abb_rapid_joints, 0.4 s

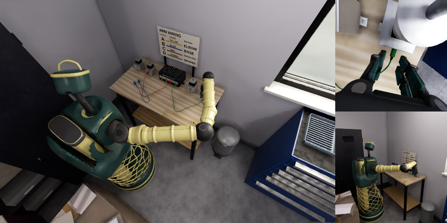R joints 112 63 67 93 100 86 -154, 765 -486 82, 0 0 -100, 1 -100 0, 36. Torso joints 553. Base. Camera -109 -789 1201, 42 37 -83, 56 -82 -8
MoveAbsJ [111.9,63.4,67.2,92.6,99.5,86.4,-153.5], vmax, fine, tool0;
g_MoveTo 36.3;
Set_torso [553.0];
Set_base [0.0,0.0,0.0];

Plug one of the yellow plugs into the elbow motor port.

MoveAbsJ [117.6,69.2,66.8,100.4,99.9,91.2,-134.9], vmax, fine, tool0;
